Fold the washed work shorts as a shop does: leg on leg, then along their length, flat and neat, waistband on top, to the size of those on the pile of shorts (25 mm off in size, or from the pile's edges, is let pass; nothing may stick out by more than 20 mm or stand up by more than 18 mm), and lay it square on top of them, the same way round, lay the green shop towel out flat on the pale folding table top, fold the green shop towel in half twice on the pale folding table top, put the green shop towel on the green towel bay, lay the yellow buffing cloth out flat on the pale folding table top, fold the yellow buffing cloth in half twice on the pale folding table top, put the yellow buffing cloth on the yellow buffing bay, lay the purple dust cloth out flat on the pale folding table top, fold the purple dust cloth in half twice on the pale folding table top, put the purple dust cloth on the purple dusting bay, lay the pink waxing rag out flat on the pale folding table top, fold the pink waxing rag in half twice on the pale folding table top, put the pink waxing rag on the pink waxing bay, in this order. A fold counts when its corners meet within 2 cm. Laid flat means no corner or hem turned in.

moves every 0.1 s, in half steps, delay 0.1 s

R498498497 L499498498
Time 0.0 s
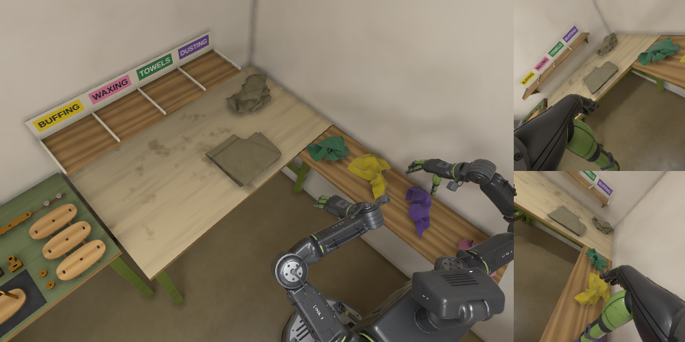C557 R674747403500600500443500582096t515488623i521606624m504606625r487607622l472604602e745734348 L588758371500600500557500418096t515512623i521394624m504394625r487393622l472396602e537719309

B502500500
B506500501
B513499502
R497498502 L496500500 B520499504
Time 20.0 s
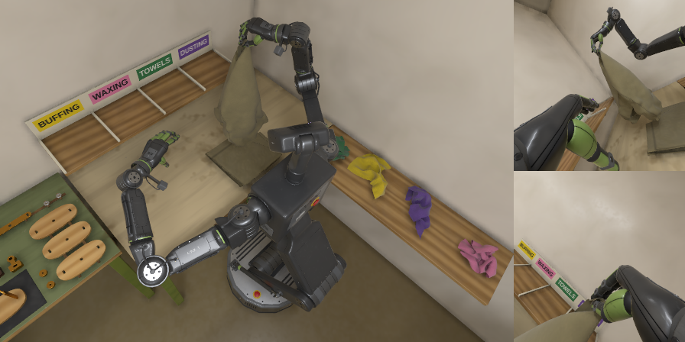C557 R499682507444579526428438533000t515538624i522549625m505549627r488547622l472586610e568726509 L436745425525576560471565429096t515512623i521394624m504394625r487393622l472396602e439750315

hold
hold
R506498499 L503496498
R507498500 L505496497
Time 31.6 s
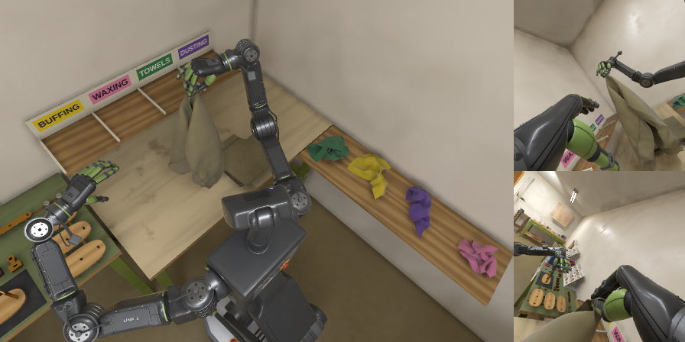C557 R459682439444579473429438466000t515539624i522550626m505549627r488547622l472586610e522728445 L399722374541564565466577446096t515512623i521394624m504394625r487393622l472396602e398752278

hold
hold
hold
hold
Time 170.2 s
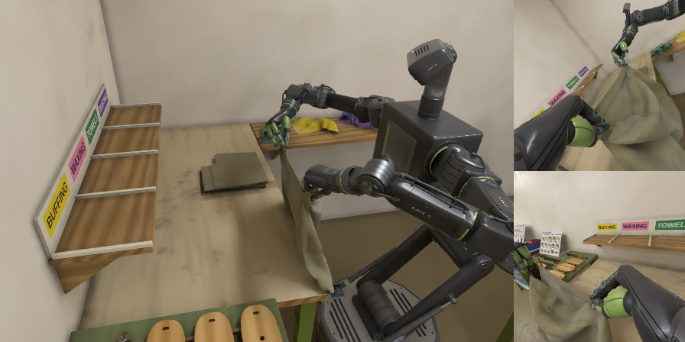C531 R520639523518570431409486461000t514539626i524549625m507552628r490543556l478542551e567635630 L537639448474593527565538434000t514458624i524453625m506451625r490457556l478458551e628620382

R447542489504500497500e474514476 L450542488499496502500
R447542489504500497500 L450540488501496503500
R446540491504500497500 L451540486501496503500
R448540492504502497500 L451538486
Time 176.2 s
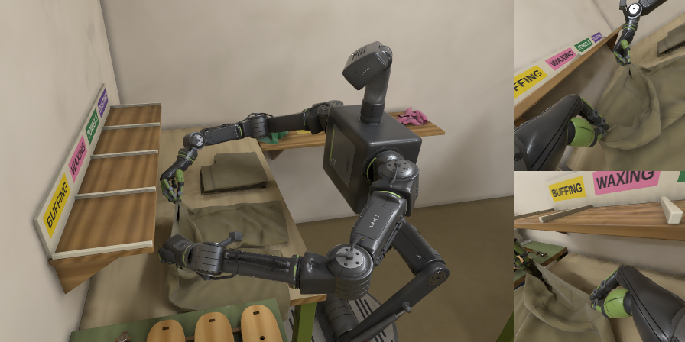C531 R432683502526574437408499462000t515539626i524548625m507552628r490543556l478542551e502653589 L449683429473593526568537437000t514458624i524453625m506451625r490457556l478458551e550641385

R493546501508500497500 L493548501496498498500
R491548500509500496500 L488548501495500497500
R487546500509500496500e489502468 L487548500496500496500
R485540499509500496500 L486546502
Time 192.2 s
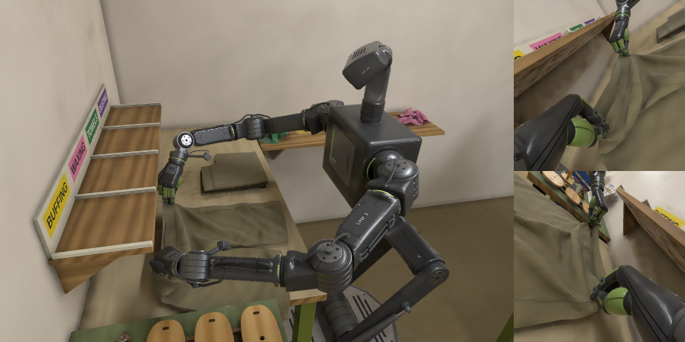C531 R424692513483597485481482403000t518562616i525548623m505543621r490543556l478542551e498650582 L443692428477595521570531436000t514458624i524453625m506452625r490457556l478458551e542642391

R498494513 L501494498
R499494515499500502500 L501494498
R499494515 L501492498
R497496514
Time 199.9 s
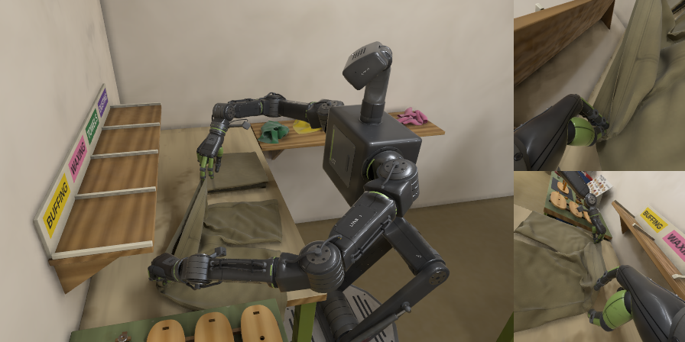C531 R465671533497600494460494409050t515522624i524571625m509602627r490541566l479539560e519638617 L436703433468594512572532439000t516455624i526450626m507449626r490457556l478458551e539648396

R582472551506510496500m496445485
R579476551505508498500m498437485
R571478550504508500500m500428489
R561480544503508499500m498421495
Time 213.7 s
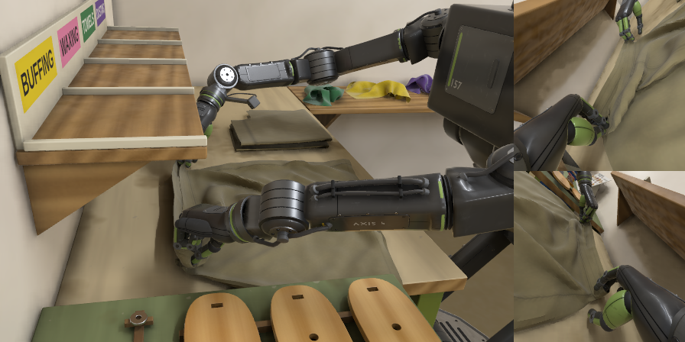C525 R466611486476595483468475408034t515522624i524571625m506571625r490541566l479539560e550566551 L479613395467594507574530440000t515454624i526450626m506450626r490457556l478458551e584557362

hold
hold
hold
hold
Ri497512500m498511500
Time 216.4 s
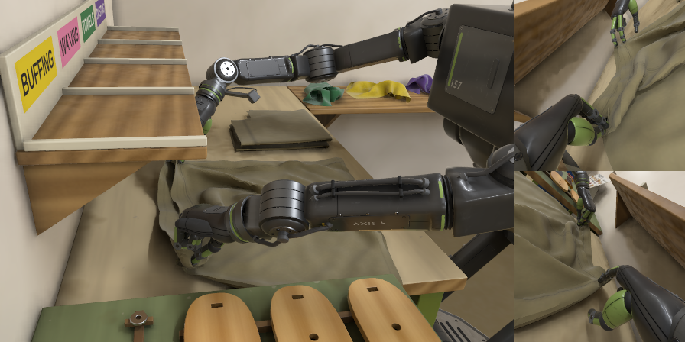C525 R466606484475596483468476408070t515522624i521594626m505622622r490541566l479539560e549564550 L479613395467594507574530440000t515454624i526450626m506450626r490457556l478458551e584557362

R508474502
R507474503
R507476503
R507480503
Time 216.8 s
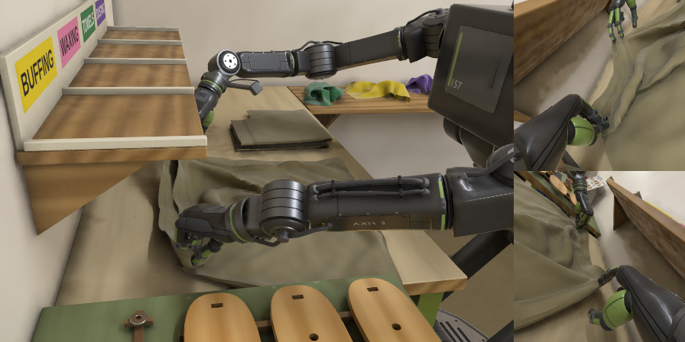C525 R467601484475596484468476408070t515522624i521594626m505622622r490541566l479539560e549562553 L480613395467594507574530440000t515454624i526450626m506450626r490457556l478458551e584557362

R506484501
R504490502
Rm499501500
hold
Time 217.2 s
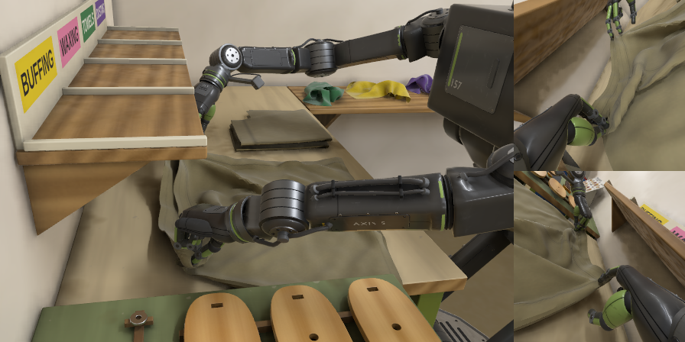C525 R468598485475596484469476408070t515522624i521594626m505622622r490541566l479539560e549561554 L480613395467594507574530440000t515454624i526450626m506450626r490457556l478458551e584557362

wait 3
Ri500498500m500504498
Ri500485500m500516491
Ri501485501
Ri503493502m500515490
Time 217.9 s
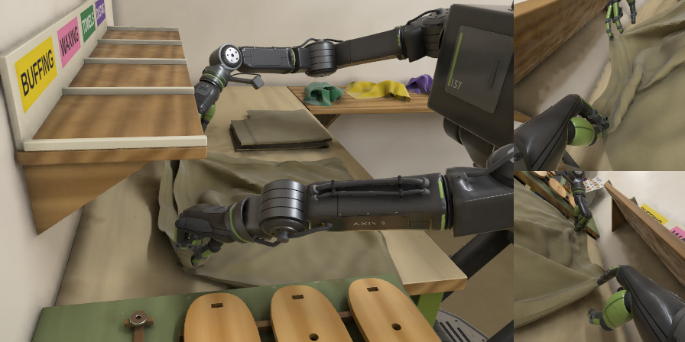C525 R468598485475596483469476408071t515522624i521585626m505631618r490541566l479539560e549561554 L480613395467594507574530440000t515454624i526450626m506450626r490457556l478458551e584557362

Ri502493501m500511492
Ri501493501
Ri499491500m499506496
Ri499491500m499505497
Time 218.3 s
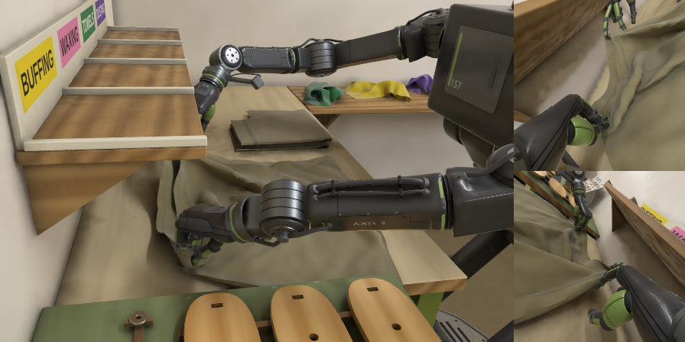C525 R468598485475596484469476408072t515522624i523575628m505644609r490541566l479539560e549561554 L480613395467594507574530440000t515454624i526450626m506450626r490457556l478458551e584557362

Ri499490500m499505497
Ri499490499m500505496
Ri499489498m500505495
Ri499490498m499505495
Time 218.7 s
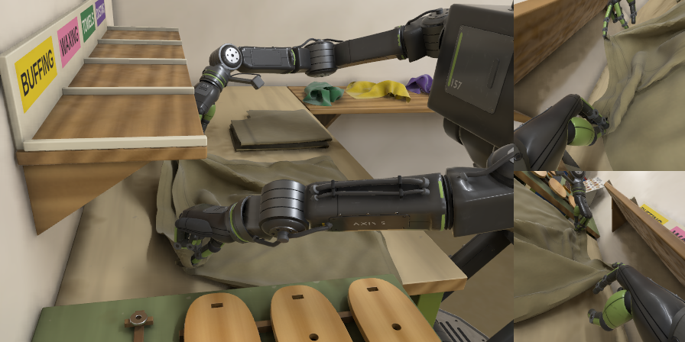C525 R468598485475596484469476408068t515522624i521561627m505650605r490541566l479539560e549561554 L480613395467594507574530440000t515454624i526450626m506450626r490457556l478458551e584557362

hold
hold
hold
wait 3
R505500504496498500500
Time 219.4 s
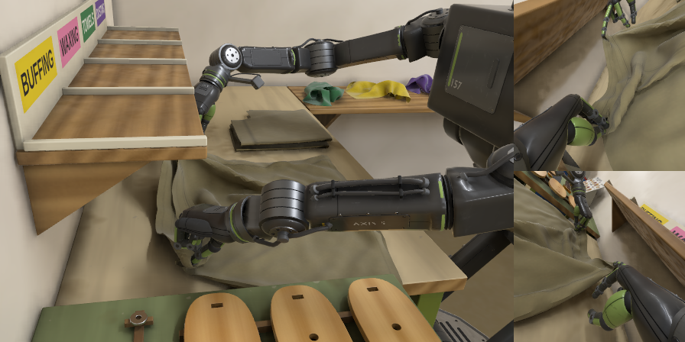C525 R468598485475596484469476408066t515522624i521554626m505652603r490541566l479539560e549561554 L480613395467594507574530440000t515454624i526450626m506450626r490457556l478458551e584557362

R507504508494496499500
R509510513490492498500
R509512518486490498500
R509514518484488497500m500501499
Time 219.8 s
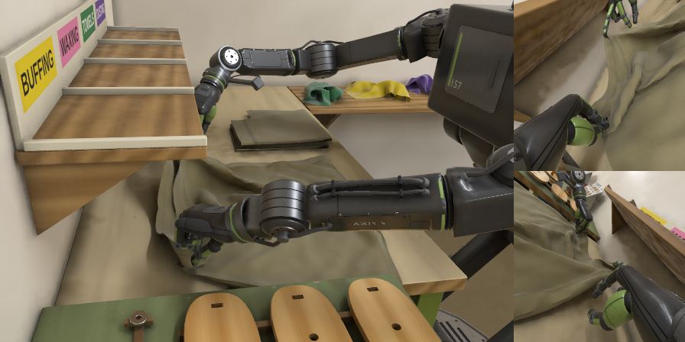C525 R469599486477595479472472408066t515522624i521554626m505652603r490541566l479539560e550563554 L480613395467594507574530440000t515454624i526450626m506450626r490457556l478458551e584557362

R509512518486488498500
R512514517486488498500
R512514517485490495500
R510516516485490495500
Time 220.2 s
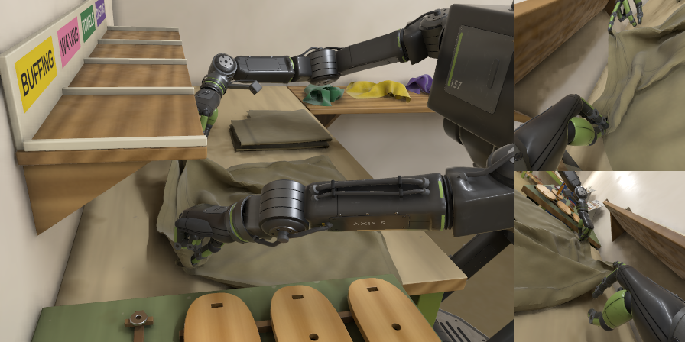C525 R471603490481592466479463410066t515522624i521554626m505653602r490541566l479539560e552567554 L479613395467594507574530440000t515454624i526450626m506450626r490457556l478458551e584557362

R511514514486488498500
R510510511489490499500
R507504510492494498500
hold
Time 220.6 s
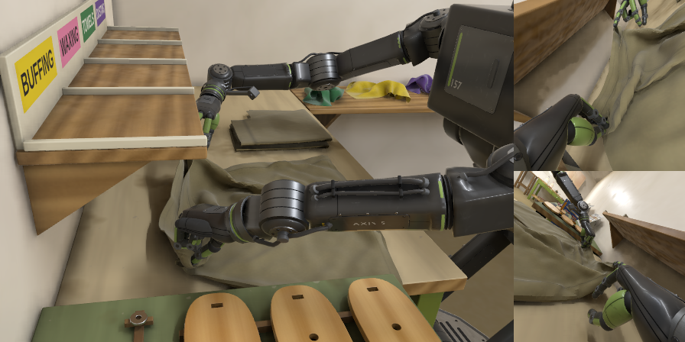C525 R473606492486589456485454413066t515522624i521554626m505653602r490541566l479539560e552569552 L479613395467594507574530440000t515454624i526450626m506450626r490457556l478458551e584557362

hold
hold
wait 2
R503498504
R501496507
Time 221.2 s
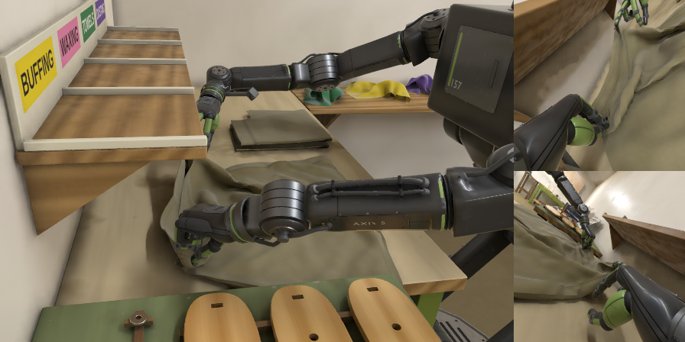C525 R473606493487588454486453413066t515522624i521554626m505653602r490541566l479539560e552569551 L479613395467594507574530440000t515454624i526450626m506450626r490457556l478458551e584557362

R500496509
R502496510
R504496511
R504496511
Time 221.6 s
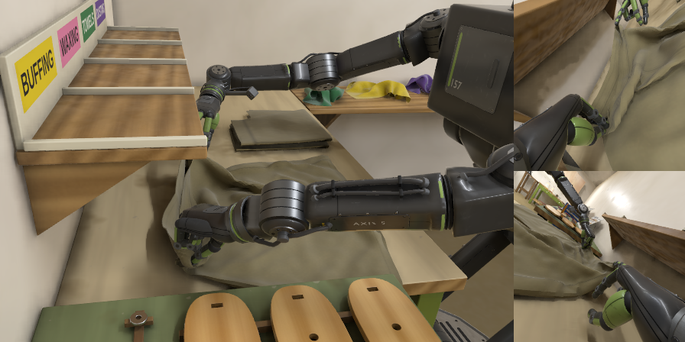C525 R473606495487588454486453413066t515522624i521554626m505653602r490541566l479539560e552569551 L479613395467594507574530440000t515454624i526450626m506450626r490457556l478458551e584557362

R502498510
R503498512
R503496512
R503498512
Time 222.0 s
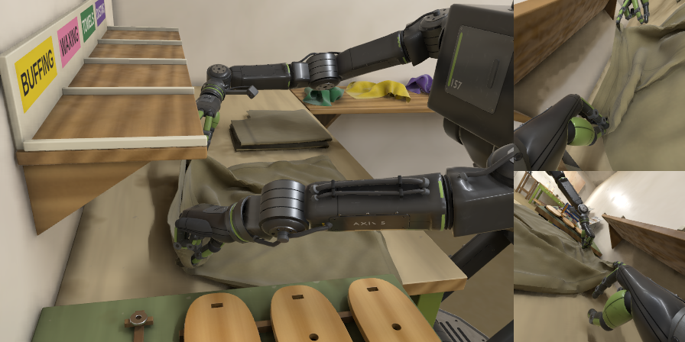C525 R473606497487588454486453413066t515522624i521554626m505653602r490541566l479539560e552569552 L480613395467594507574530440000t515454624i526450626m506450626r490457556l478458551e584557362

R501498512
R501496512
R501494512
R503496512
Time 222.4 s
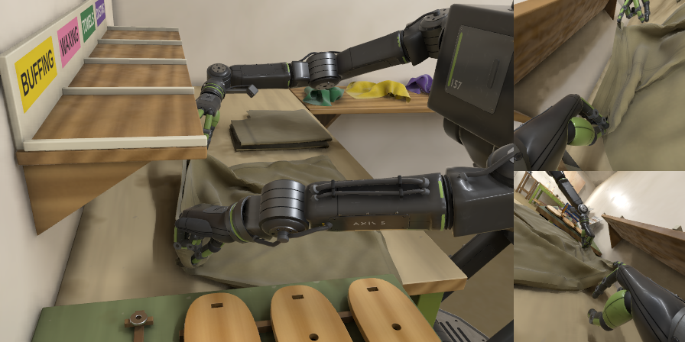C525 R473606500487588454486453413066t515522624i521554626m505653602r490541566l479539560e552568553 L479613395467594507574530440000t515454624i526450626m506450626r490457556l478458551e584557362

R503498512
R503500512500500500500
R501498512
R501496512
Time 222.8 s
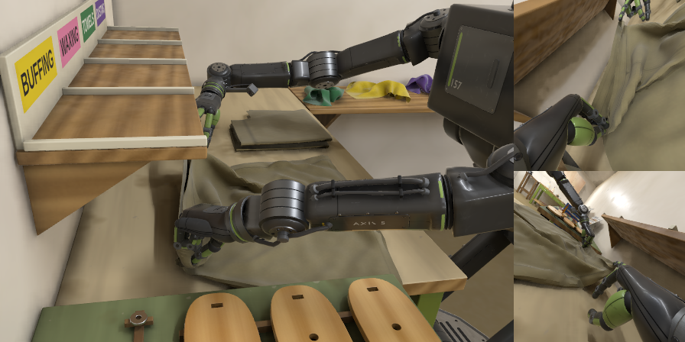C525 R473606502487588454486453413066t515522624i521554626m505653602r490541566l479539560e552568553 L480613395467594507574530440000t515454624i526450626m506450626r490457556l478458551e584557362

R503496512
R503496512500500500500
R503496512
R503496512
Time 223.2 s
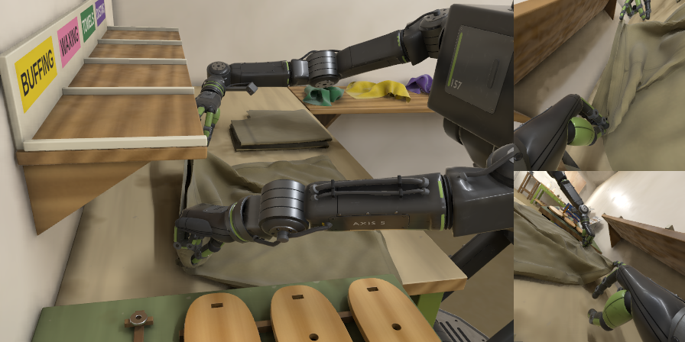C525 R472606505488588455486453413066t515522624i521554626m506653602r490541566l479539560e552567554 L480613395467594507574530440000t515454624i526450626m506450626r490457556l478458551e584557362

R504498511
R501498512
R501496512
R503494512
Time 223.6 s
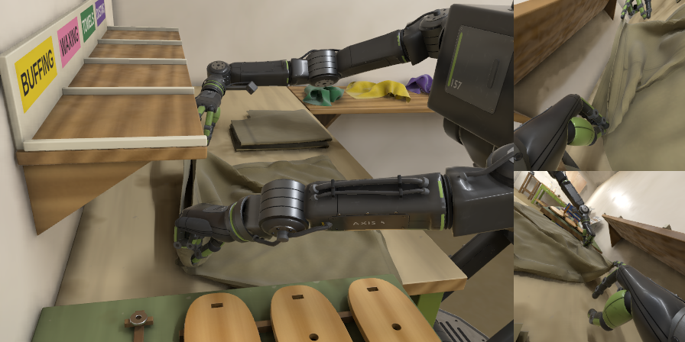C525 R472607507488589455486454412067t515522624i521554626m506653602r490541566l479539560e552567554 L479613395467594507574530440000t515454623i526450626m506449626r490457556l478458551e584557362

R502494514
R501494516
R502494514
R502494514497502501500
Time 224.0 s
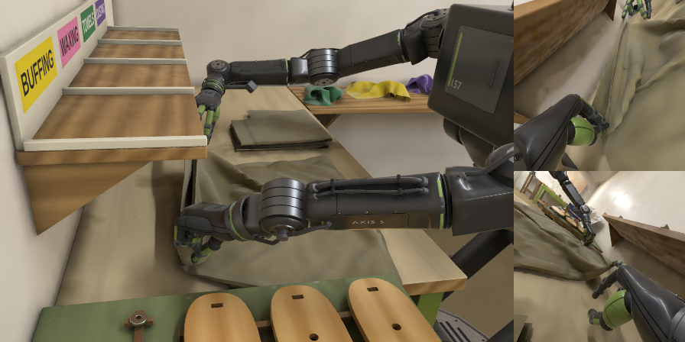C525 R473607509488589456487454412067t515522624i521554626m507653602r490541566l479539560e552566554 L479613396467594508574531440000t515454623i526450626m506449626r490457556l478458551e584557362

R502494514
R502492514
hold
hold
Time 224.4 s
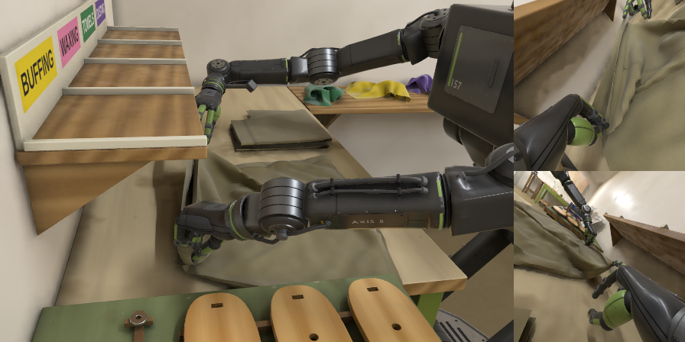C525 R473607511488589457487455411067t515522624i521554626m508654601r490541566l479539560e552566554 L479613396467594508573531439000t515454623i526450626m506449626r490457556l478458551e583557362

hold
hold
R500492500496504500500
R499490493496506500500e502498505
R500490482497506501500
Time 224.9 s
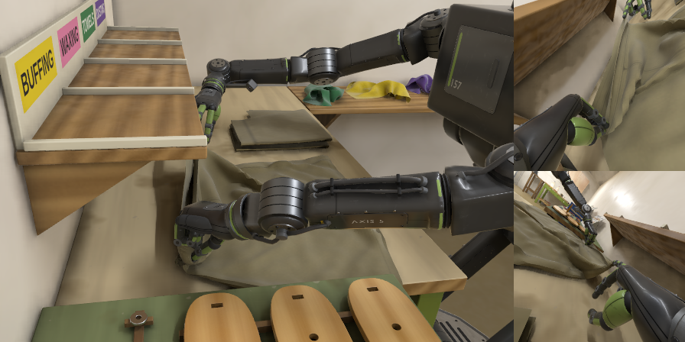C525 R472606510488590457487456411067t515522624i521554626m508654601r490541566l479539560e552566555 L479613396467594508573531439000t515454623i526450626m506449626r490457556l478458551e584557362

R498488475502508501500
R499490469502508501500
R499490464502508501500
R500490462504506502500
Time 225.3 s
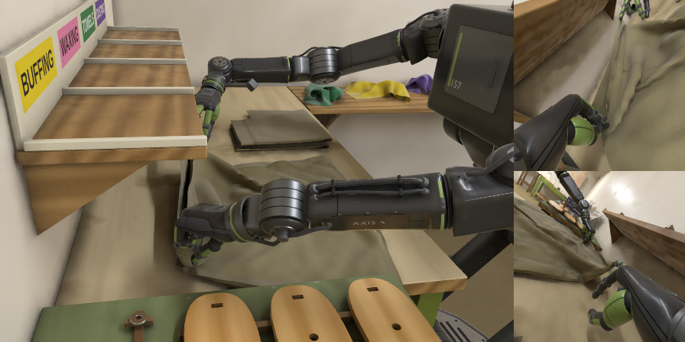C525 R472605505486591460484458411067t515522624i521554626m506653602r490541566l479539560e553566556 L479613395467594507574530440000t515454624i526450626m506450626r490457556l478458551e584557362

R501488461504506500500
R501490461504506500500
R500492462506504501500
R500492471504504502500
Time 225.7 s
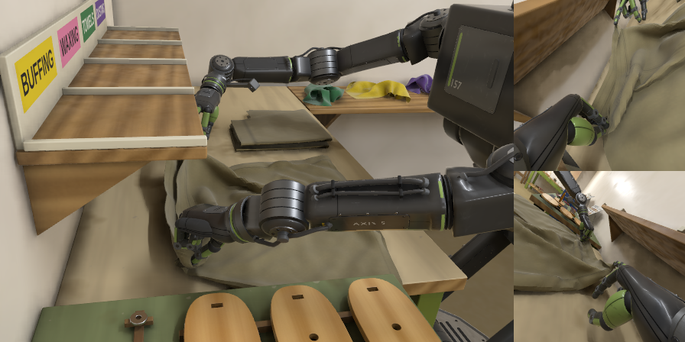C525 R471604496484592465479462410067t515522624i521554626m505653602r490541566l479539560e552566555 L480613395467594507574530440000t515454624i526450626m506450626r490457556l478458551e584557362

R500494480502504501500
R502498492502502501500
hold
hold
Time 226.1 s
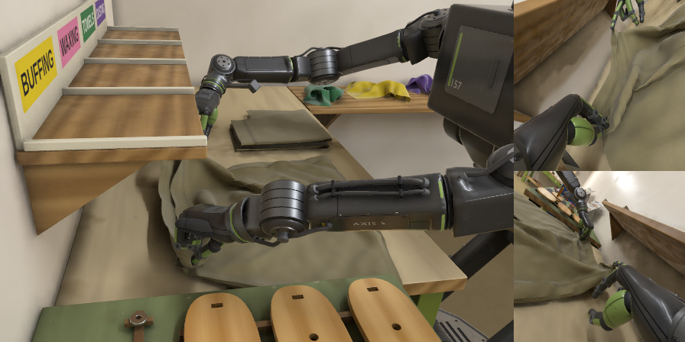C525 R470603493483593467478464410067t515522624i521554626m505653602r490541566l479539560e552566555 L480613395467594507574530440000t515454624i526450626m506450626r490457556l478458551e584557362

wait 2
Rt500492500i501505501m500488511
Rt500479500i503537500m501431521
Rt500470499i502540501m502452520
Rt500474498i502540497m501475506
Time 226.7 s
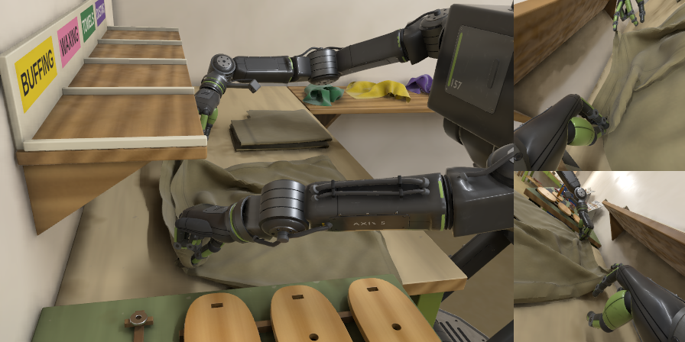C525 R470603493483593467478464410069t515514625i522565627m505630619r490541566l479539560e552566555 L479613395467594507574530440000t515454624i526450626m506450626r490457556l478458551e584557362

hold
Rt500494499m500503500
Ri500503499m500502500
hold
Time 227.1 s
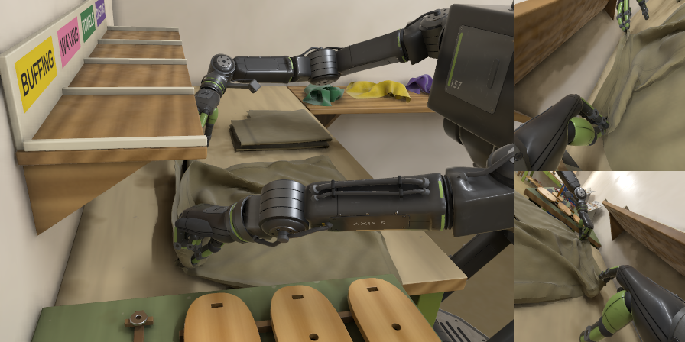C525 R470603493483593467478463410096t515488623i524605624m506605625r490541566l479539560e552566555 L479613395467594507574530440000t515454624i526450626m506450626r490457556l478458551e584557362

hold
hold
hold
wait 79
L502498501499504502500
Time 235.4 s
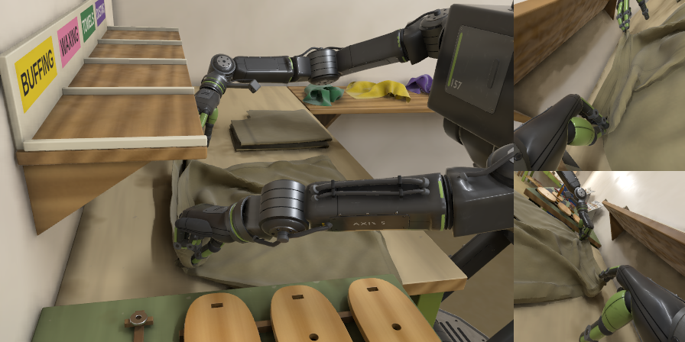C525 R470603493483593467478463410096t515487623i524606624m506606625r490541566l479539560e552566555 L479613395467594507574530440000t515454624i526450626m506450626r490457556l478458551e584557362

L502496501499506502500
L504498500502510501500
L504498500504516502500
L504496500504518502500
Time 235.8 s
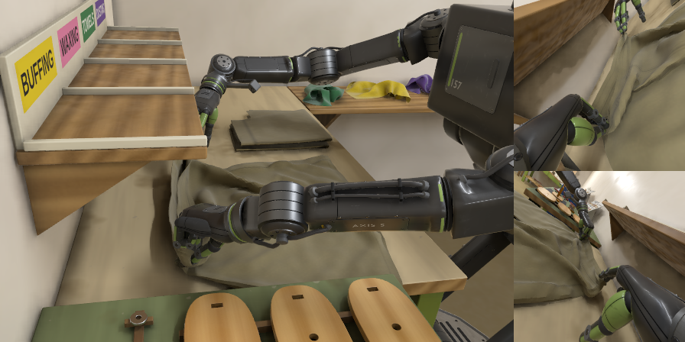C525 R470603493483593467478463410096t515487623i524606624m506606625r490541566l479539560e552566555 L480613395467594509571531437000t515454623i526450626m506450626r490457556l478458551e584558362

L504496502504518502500
L504496502504518502500
L505496503503518504500
L504496502503516504500
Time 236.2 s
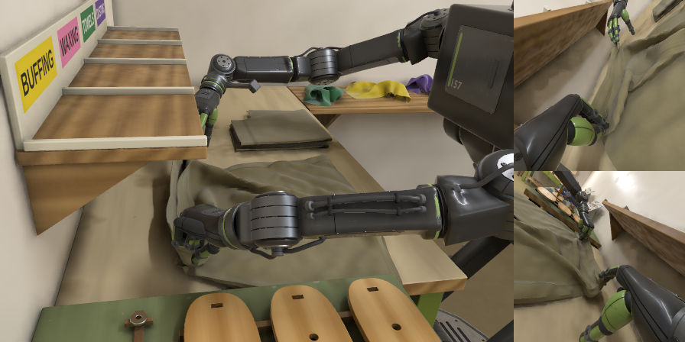C525 R470603493483593467478463410096t515487623i524606624m506606625r490541566l479539560e552566555 L480613395467593516562534429000t515454623i526450626m506450626r490457556l478458551e582562366

L502496501504516502500
L502494501504514502500
L504494502504510502500
hold
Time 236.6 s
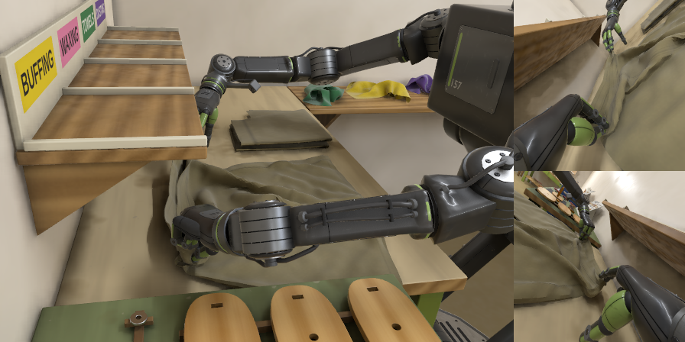C525 R470603493483593467478463410096t515487623i524606624m506606625r490541566l479539560e552566555 L480613396468592522551537423000t515454623i525450626m506450626r490457556l478458551e578562371

hold
hold
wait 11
Rt504501501
Rt517491496
